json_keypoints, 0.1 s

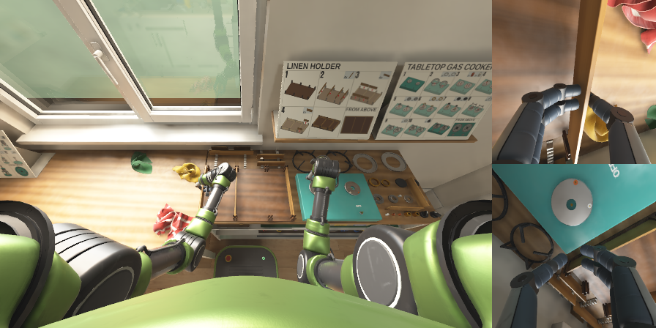R 502 -339 953, 14 0 -99, -85 52 -12, 19, tips 0 -19 145, 12 18 146, -12 18 147. L 469 229 844, 0 33 -95, 1 95 33, 0, tips 0 16 147, 12 2 137, -12 2 137. Base. Head 0 58. Camera 102 -1 1699, 53 0 -85, 0 -100 0
{"right": {"points": [485.9, -338.6, 1071.6, 518.8, -349.2, 955.0, 485.6, -328.9, 950.4], "thumb": [0.0, -18.6, 145.3], "index": [11.5, 17.6, 146.5], "middle": [-11.5, 17.8, 146.7]}, "left": {"points": [469.2, 190.0, 957.0, 469.2, 238.6, 846.9, 469.0, 219.7, 840.3], "thumb": [0.0, 16.5, 146.7], "index": [11.5, 1.7, 137.2], "middle": [-11.5, 1.9, 136.7]}, "base": [0.0, 0.0, 0.000], "head": [-0.001, 1.013]}

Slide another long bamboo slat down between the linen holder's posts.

{"right": {"points": [485.9, -338.7, 1071.6, 518.8, -349.2, 955.0, 485.6, -329.0, 950.4], "thumb": [0.0, -18.5, 145.3], "index": [11.5, 18.5, 146.4], "middle": [-11.5, 18.0, 146.5]}, "left": {"points": [470.0, 189.9, 940.5, 470.1, 238.4, 830.3, 469.9, 219.5, 823.8], "thumb": [0.0, -9.7, 134.0], "index": [11.5, 17.0, 126.3], "middle": [-11.5, 17.2, 125.9]}, "base": [0.1, 0.0, 0.000]}
